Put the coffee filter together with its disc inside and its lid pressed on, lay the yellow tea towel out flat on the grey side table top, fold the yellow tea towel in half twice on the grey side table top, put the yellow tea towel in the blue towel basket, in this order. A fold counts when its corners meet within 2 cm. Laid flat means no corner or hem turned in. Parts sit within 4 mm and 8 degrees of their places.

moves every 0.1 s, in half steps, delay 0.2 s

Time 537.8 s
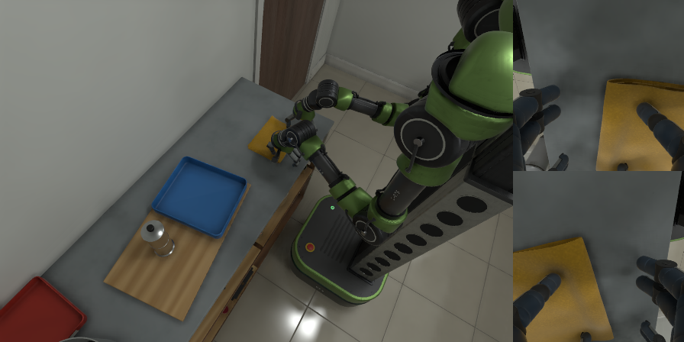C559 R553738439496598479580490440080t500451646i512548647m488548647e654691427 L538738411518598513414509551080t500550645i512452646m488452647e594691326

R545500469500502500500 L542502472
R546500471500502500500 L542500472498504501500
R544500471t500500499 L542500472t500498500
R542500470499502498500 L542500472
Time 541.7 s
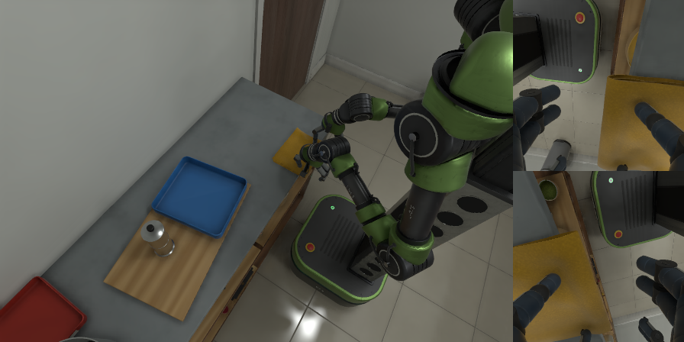C559 R578734422496598478576489436080t500451646i512548647m488548647e680685431 L561736396517598512417508555078t500548646i512452646m488452647e603684302

R496500511517496528500t500503500i500496500m500496500 L494496507509498529500t500495500i500503500m500503500
R494504511518496531500t500509500i500492500m500492500 L493498510511498534500t500498500i500503500m500503500
R497506512519496533500t500501500i500499500m500499500 L494500511512498536500t500496500
R497506512519496533500t500506499i500495500m500495500 L494500511512498536500t500499500i500503500m500503500
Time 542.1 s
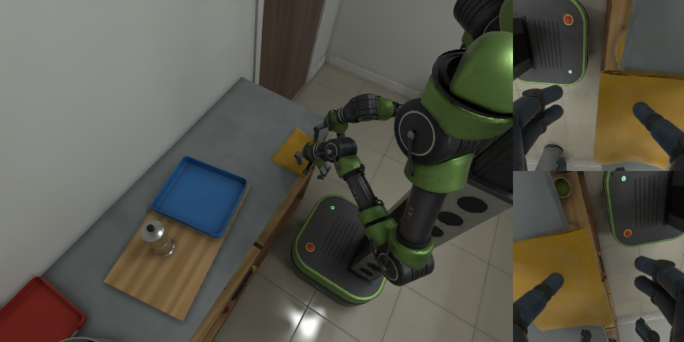C559 R577732424486598485578501438074t500454646i512545647m488545647e684683433 L560733397506599515416497554073t500545645i512455646m488455647e601683298

R499508512519494533500t500499500i500501500m500500499 L498504510514498535500t500496500
R501512508519494533500i500499500 L499508507514498535500t500499500i500502500m500502500
R506514504519494533500t500499500m500499500 L504512505514496535500t500496500i500503500m500503500
R509516500518494531500t500501500m500499500 L509514500516496535500t500499500
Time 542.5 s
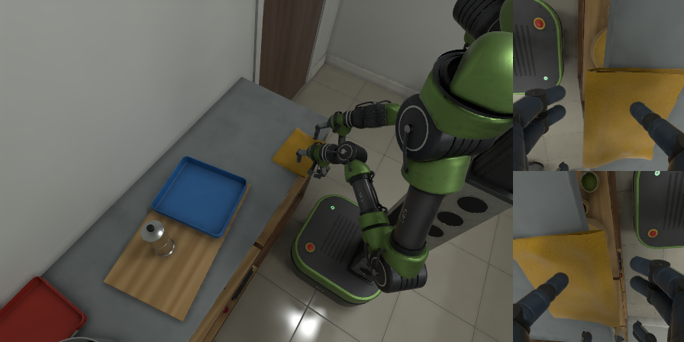C559 R576733426468595495577523441064t500460645i512541647m488541647e691679439 L559733398485596522418475552067t500542645i512458646m488458647e593681292

R510518498519494533500t500505499i500497500m500497500 L511518500515496533500t500496500i500503500
R510520498521494532500t500502500 L511520500515496533500t500499500i500501500m500501500
R509518496521494532500t500504500i500496500m500496500 L511520500516496535500t500496500i500503500m500503500
R510518498519494533500t500501500m500498500 L511522500516498535500t500499500
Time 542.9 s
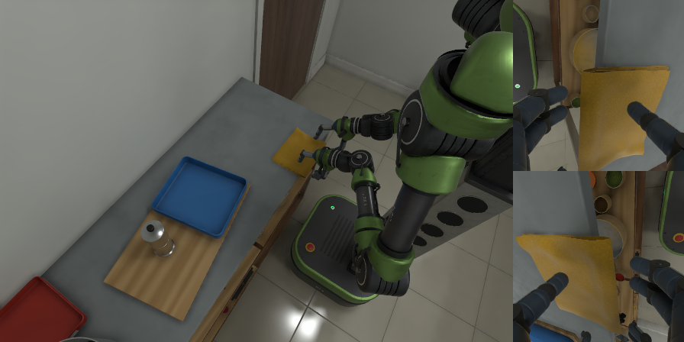C559 R577736427451587504573544447063t500460645i512540647m488540646e694676449 L559736399465589529424455547062t500539645i512461646m488460647e582680290

R509516496519494533500t500503500m500498500 L511520500516498535500t500497500i500503500
R509516496519494533500t500501500m500500501 L511518500515496533500t500499500i500501500m500501500
R509516496518494531500t500504500i500497500m500497500 L513516499514496531500t500496500i500503500m500503500
R509516496517496528500t500499500i500499500m500499500 L510516498512496527500t500501500i500501500m500502500
